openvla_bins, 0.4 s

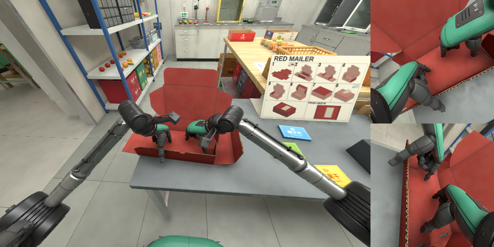R 39 85 524, 0 71 70, -76 -46 46, 60, tips 14 -7 124, 14 91 127, 7 45 63, -10 43 56, -22 42 51. L -74 101 489, 15 89 44, -15 46 -87, 70, tips 16 11 123, 15 -104 124, 6 -44 74, -10 -40 66, -21 -39 60. Base. Head 4 32. Camera 443, -1 -72 -70

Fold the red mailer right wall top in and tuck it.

128 128 129 128 128 128 117 128 128 128 128 128 128 128 128 128 128 128 128 128 128 128 128 131 132 128 128 128 190 128 129 127 129 127 128 128 128 128 128 128 128 128 128 128 128 128 128 128 128
